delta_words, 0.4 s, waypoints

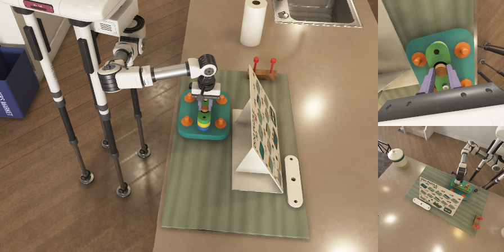R 76 1105 1055, 0 100 0, -100 0 7, 29. Base. Camera 1226, 1 76 65, 100 -1 0

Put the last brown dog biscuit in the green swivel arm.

R right 0 tipaway 0 open 15
